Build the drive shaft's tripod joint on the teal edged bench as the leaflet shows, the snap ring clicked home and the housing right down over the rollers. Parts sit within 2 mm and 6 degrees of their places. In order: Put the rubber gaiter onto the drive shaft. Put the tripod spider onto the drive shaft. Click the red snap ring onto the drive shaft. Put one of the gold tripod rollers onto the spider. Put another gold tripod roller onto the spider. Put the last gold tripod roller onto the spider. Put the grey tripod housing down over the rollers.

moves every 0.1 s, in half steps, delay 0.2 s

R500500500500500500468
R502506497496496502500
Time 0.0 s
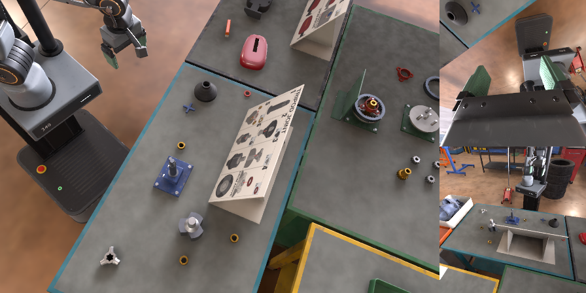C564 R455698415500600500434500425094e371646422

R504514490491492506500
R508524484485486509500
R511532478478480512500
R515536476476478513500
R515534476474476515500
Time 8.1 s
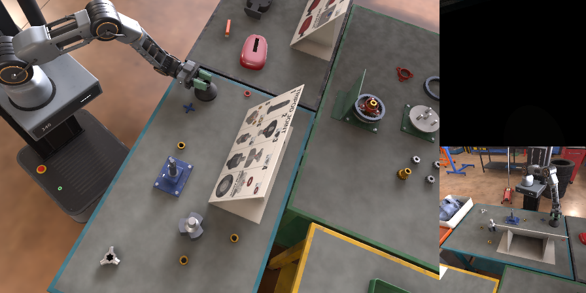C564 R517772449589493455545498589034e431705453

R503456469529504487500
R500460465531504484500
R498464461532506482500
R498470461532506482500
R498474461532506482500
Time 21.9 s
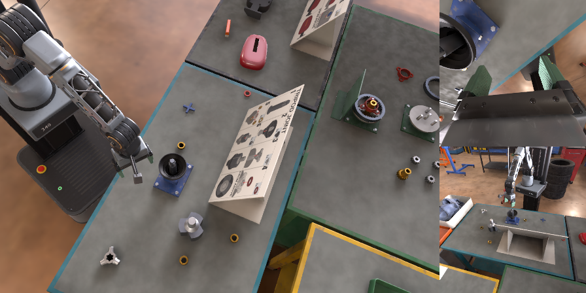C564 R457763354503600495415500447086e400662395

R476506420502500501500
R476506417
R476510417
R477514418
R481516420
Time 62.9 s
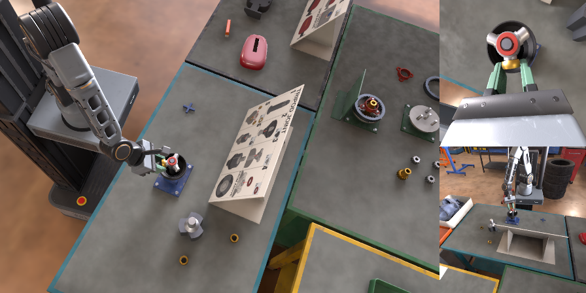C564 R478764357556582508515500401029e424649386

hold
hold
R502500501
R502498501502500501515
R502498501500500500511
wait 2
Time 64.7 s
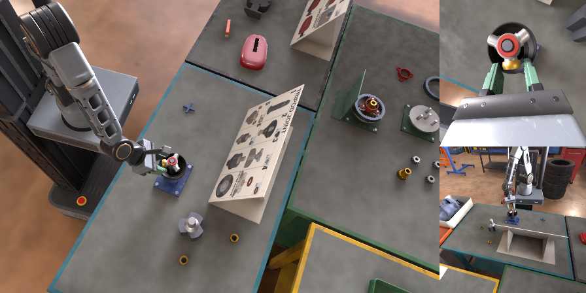C564 R479764357556582508515500401040e424649387

R490472501
R493480500
hold
hold
hold
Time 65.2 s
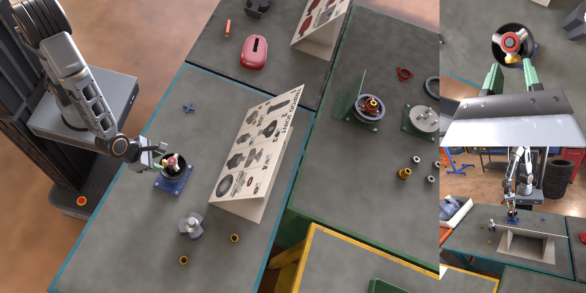C564 R477758357556582508515500401040e420647392

R502488482506508499500
R503478464511516497500
R506478459518522497500
R510482461520528498500
R511488462522530499500
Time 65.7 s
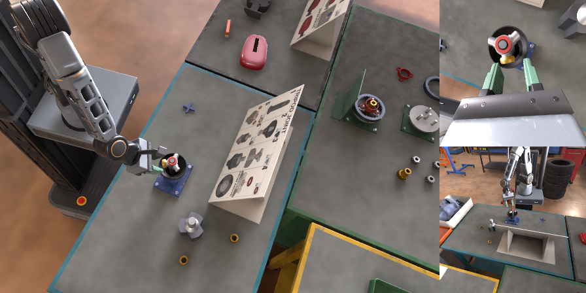C564 R477756353557581508509504400040e419647391

R511490462522530499500
R513492463522532499500
R514494466522532499500
R513496468522530499500
R513496468522530499500
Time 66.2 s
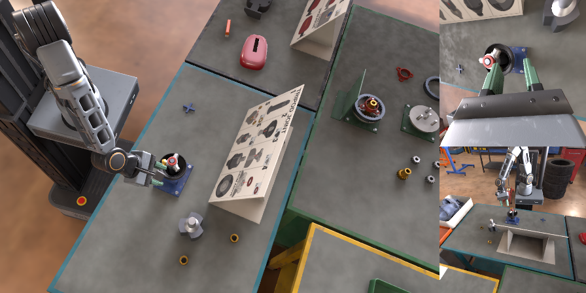C564 R480752342561579508481525405040e421649386

R512498470523530497500
R512498470523530497500
R512500470524528499500
R513500468524528499500
R511502467522528499500
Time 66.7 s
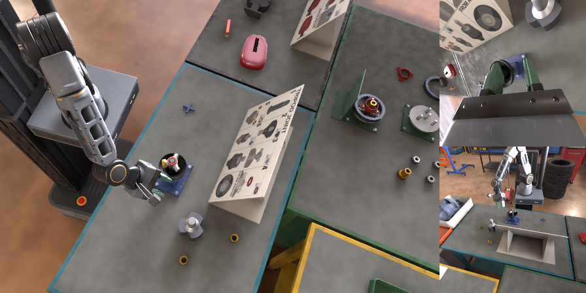C564 R484751334564577507455544422040e423651381

R512502470522528499500
R513500471524530499500
R512500472524530499500
R512502472523528497500
R512504472523528497500
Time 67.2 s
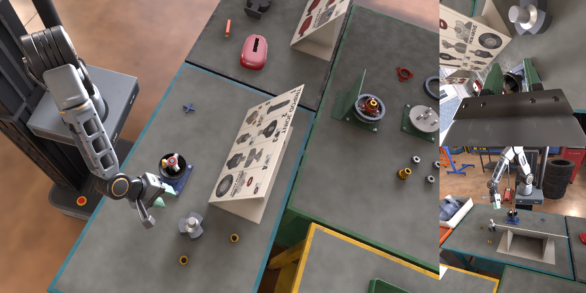C564 R487751325566574507438560450040e426654374

R512504472524528499500
R512504472525528497500
R511506474525528497500
R511508474524528499500
R511508474524526499500
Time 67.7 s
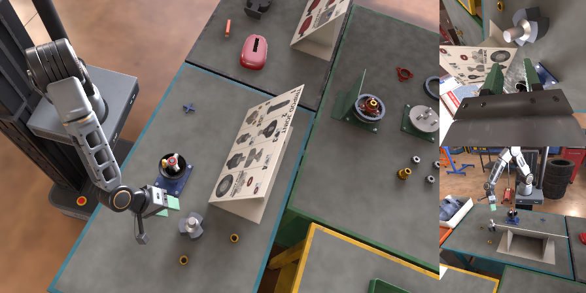C564 R491752318570572505430569484040e428657369

R510506473525526497500
R510508473525528497500
R511508474525528497500
R511508474525526497500
R510512473525526497500
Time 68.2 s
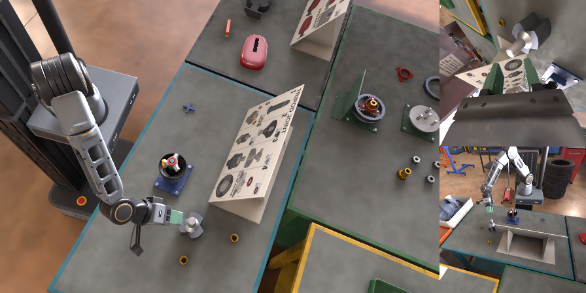C564 R494754310572569504432570520040e430662363

R511512474527526498500
R510512476527526498500
R510514476525526497500
R510514476526526495500
R509516477526526495500
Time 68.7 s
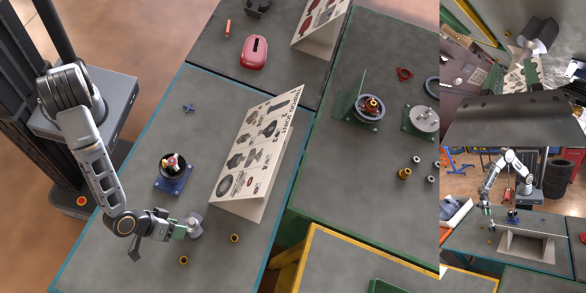C564 R497757303575566503443562554040e433667357

R507516476526526495500
R509516477528524496500
R509518477528524496500
R508520479527524498500
R508522479528524496500
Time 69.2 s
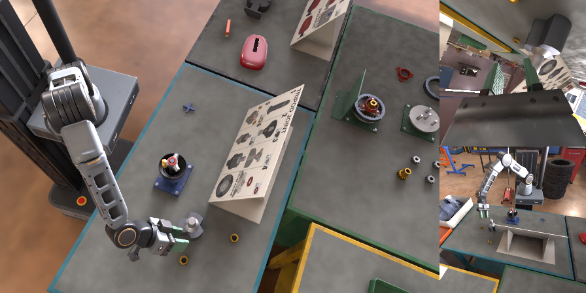C564 R500761296578563501462546580040e434673351

R509524477528526496500
R509526477526524495500
R510530480526524495500
R507534481528524496500
R505534484524520496500
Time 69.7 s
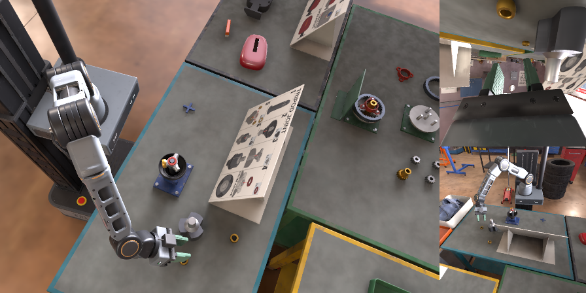C564 R503768290580560500484522596040e436681346

R504534486519516495500
R502532492513512498500
R502528497507506500500
R500516500503502499500
R500506500
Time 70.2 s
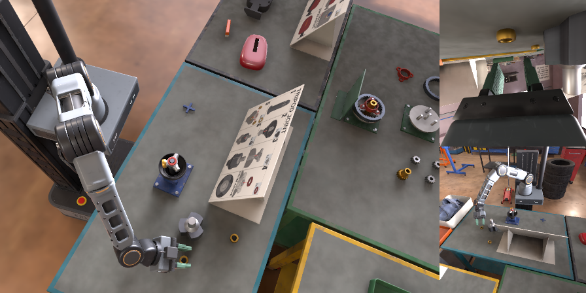C564 R504777285582557498502502600040e438689341

hold
hold
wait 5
R498504499
R498510499
R498516499
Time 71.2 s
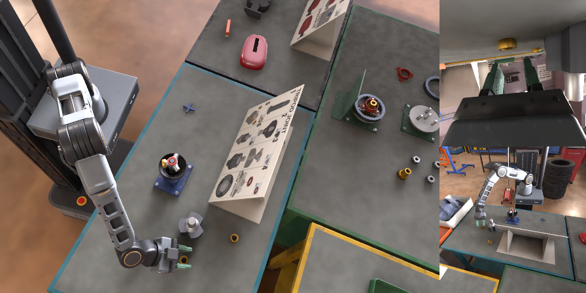C564 R504780285582557498502500600040e438691341

R498520499
R498520499
R500518500
R501514498
R500510500
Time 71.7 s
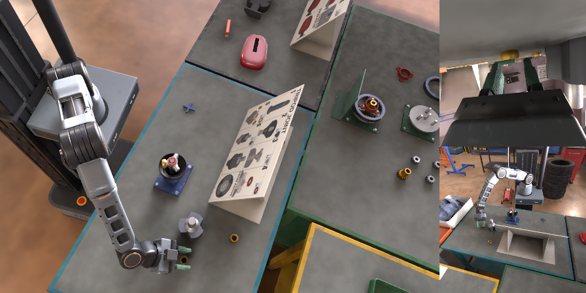C564 R504784285582557498502500600040e439694339

R499508502
R500506500
R500504500
hold
hold
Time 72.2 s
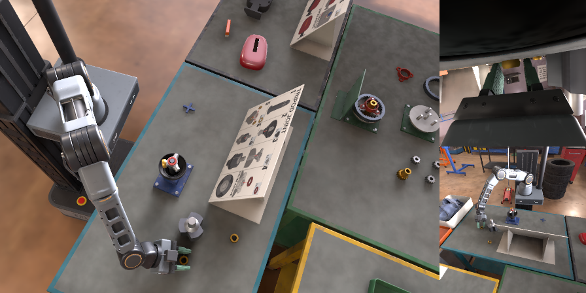C564 R504787285582557498502500600040e439696338

hold
hold
R500500500500500500460
hold
R500502500
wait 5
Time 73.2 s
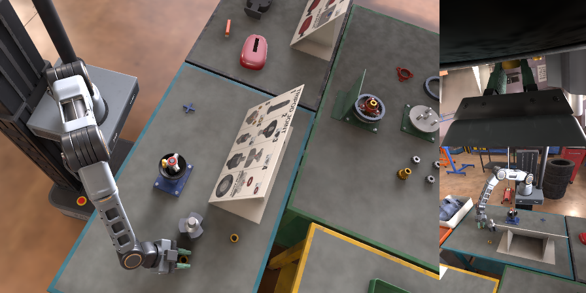C564 R504787285582557498503500600029e439696338

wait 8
R502488497
R503472495498498499500
R506454494497494498500
R506444494494490499500
R510434499487482499500
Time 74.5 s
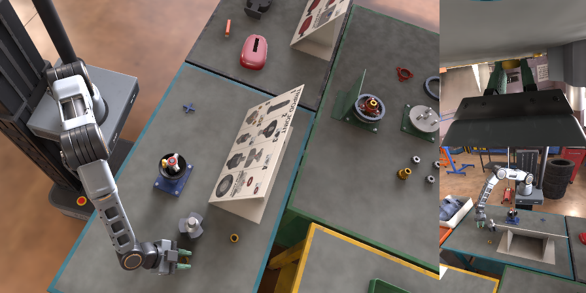C564 R504783284582557498501501600029e439695339

R510430506479476499500
R512438512477472500500
R512450515477470500500
R511462516477472500500
R508466517477472500500
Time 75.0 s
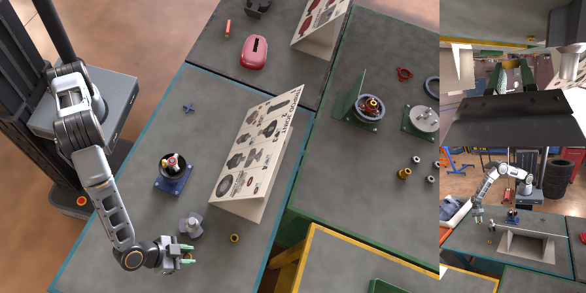C564 R507766286582557506481518597029e438686343

R509470520477470500500
R510472518477470500500
R507478519478472498500
R506480520478472498500
R504482521477470500500
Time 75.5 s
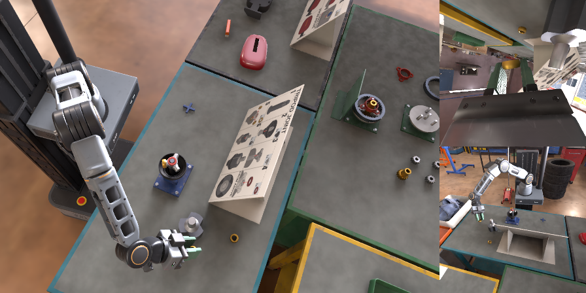C564 R510757291579559515456539581029e438682346

R504484521478470498500
R504484521478470498500
R505486519478470498500
R505488519478470498500
R502490520480470497500
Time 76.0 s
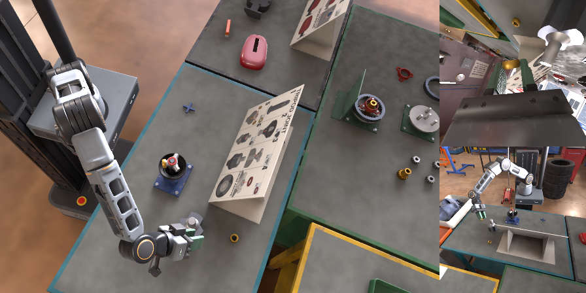C564 R511752297575562524437555555029e439679349

R500492519480470497500
R502492520479470496500
R503492518479470496500
R502494520479470496500
R500494519482470496500
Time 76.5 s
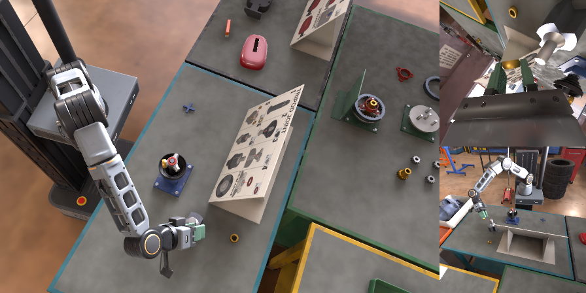C564 R511750303568566532427565522029e440677351

R500496519482468496500
R500496519480468495500
R498498518482468496500
R498498518482468496500
R501498517483468494500
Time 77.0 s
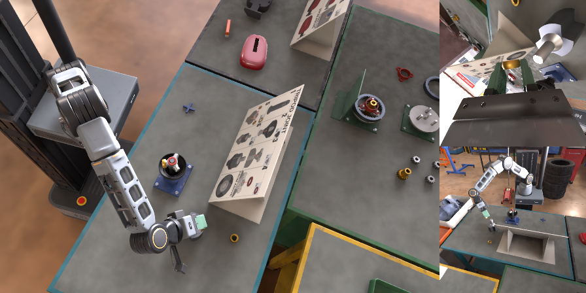C564 R511749308561570538429569487029e441676353

R500498519483468494500
R498498518484470495500
R498498511490482496500
hold
hold
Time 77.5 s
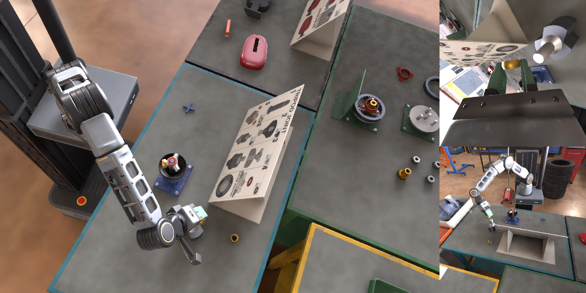C564 R510749313552573543441568457029e443675354

R499498506493486496500
R498498515487472494500
R497498520485466493500
R497500517485466493500
R498500515485466493500
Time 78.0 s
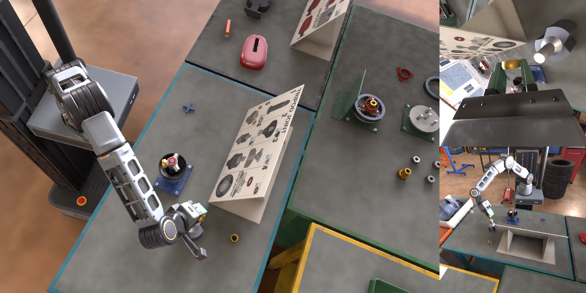C564 R510748315548575546450566444029e443675355

R497500517485466493500
R497500517486466492500
R498500515489466491500
R496502514488466493500
R495502516488466493500
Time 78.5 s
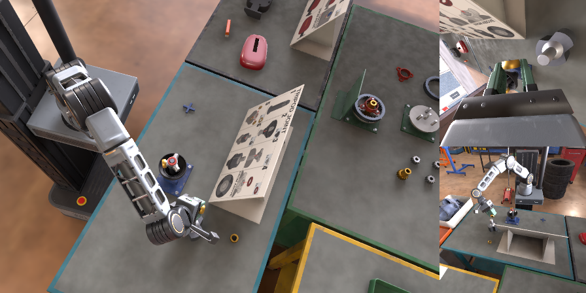C564 R509749319538578550478560423029e445674356

R495502516489466491500
R496502514491466492500
R496502514491466492500
R495502516492466490500
R493502515492464490500
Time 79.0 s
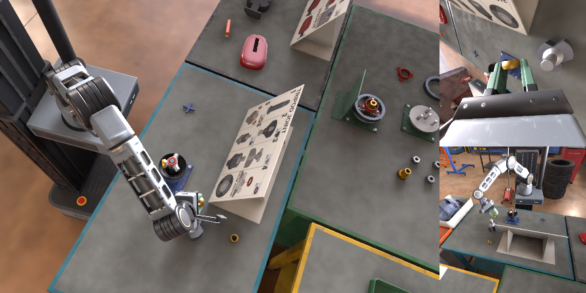C564 R508749323527581552510552415029e446674358

R494500513492464490500
R497502512492466490500
R496502514494466491500
R494504513495464492500
R494504510494464491500
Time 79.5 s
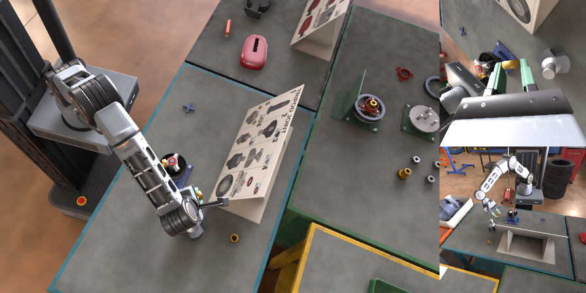C564 R506750327516583553546542421029e448674359

R494504510495464490500
R494502513496464491500
R494502513498466492500
R494502513498464492500
R493504512498464492500
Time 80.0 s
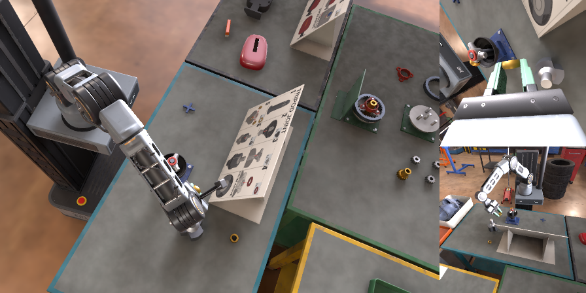C564 R505751330506584554571534439029e450674360

R494504510498464492500
R495504511501464491500
R494504510501464491500
R494504510501464491500
R494504510501464491500
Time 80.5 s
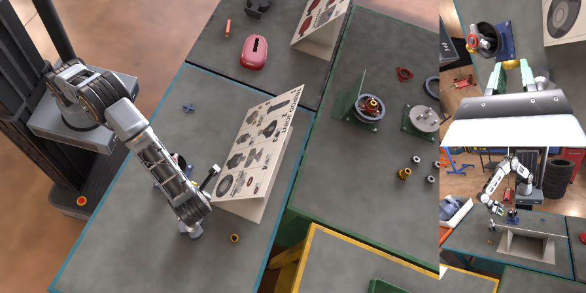C564 R503752333494585553591527467029e452675362

R495504511504464490500
R494506510504464490500
R494506510502466492500
R494506513504466493500
R494508513505464491500
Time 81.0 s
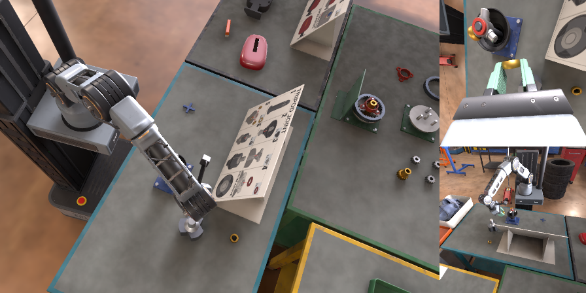C564 R501754336484585551598518501029e454675363

R495510511505464491500
R495510511507464493500
R494512513507464493500
R493514515507464493500
R492516516509466494500
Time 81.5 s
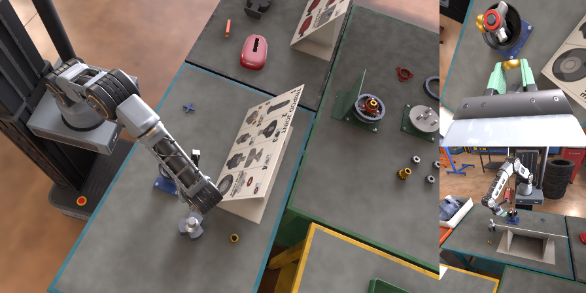C564 R500756339473584548593510536029e456676365

R494520517509470494500
R494522517508476495500
R491520518504484498500
R490518520501492498500
R495510511501498498500
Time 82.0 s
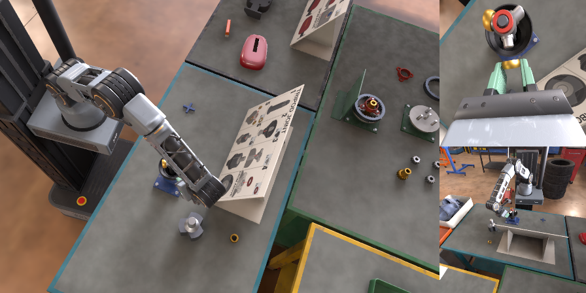C564 R498762344465582545580501561029e459677366

R498504503
hold
hold
hold
hold
R496500500
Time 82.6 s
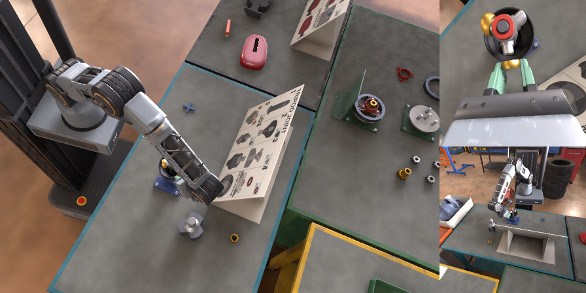C564 R497764346464582545578500562029e459677367

R492500502
R492500505
R495498504
R498498503
R498500503
R498500503
